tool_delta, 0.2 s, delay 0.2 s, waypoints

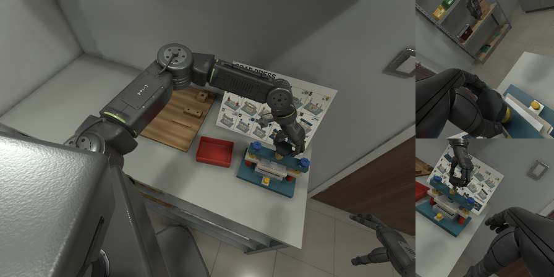R 376 502 52, -21 96 19, 31 -12 94, 81, tips 13 -10 103, 18 89 104, 3 90 105, -11 90 102, -24 88 86. L 280 545 327, -1 100 1, -79 -1 61, 48, tips 13 -8 105, 21 -68 105, 5 -69 105, -8 -33 49, -18 -34 45. Base. Camera 753, 3 83 55, 100 -4 0

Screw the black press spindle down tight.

R500499500500500500500t500500500 L500500499501500480502t499500500i500497500m500497500r500500501l500500501 B500500500
